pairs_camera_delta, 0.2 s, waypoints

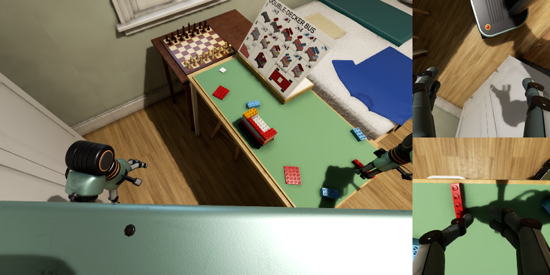R 651 134 770, 0 46 89, -82 51 -26, 24, tips 0 -21 146, 12 20 147, -12 20 147. L -253 153 619, 0 46 89, -38 82 -43, 126, tips 0 75 145, 12 -74 147, -12 -74 147. Base. Camera 817, 0 -46 -89

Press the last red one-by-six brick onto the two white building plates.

R: position x=+0 y=+0 z=+0 grip=+1 thumb thumb_x=+0 thumb_y=+0 thumb_z=+0 index index_x=+0 index_y=-1 index_z=+0 middle middle_x=+0 middle_y=+0 middle_z=+0 | L: position x=+0 y=+0 z=+0 | base forward=+0 left=+0 turn_left=+0.0
